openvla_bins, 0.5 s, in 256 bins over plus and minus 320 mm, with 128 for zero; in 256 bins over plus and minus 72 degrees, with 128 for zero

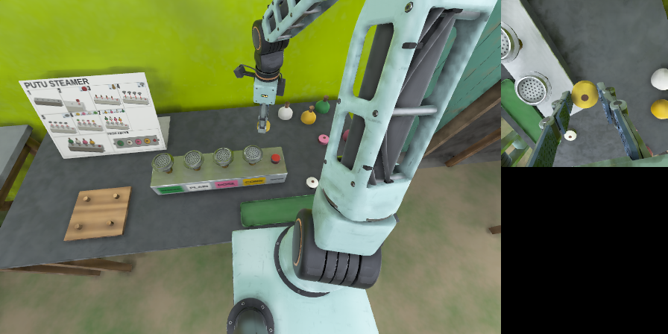R 44 -155 702, 0 49 87, 15 -86 48, 44. Base. Head -4 60. Camera 1530, 0 -50 -87

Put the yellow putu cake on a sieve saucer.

114 158 114 128 128 128 77 128 128 128 128 128
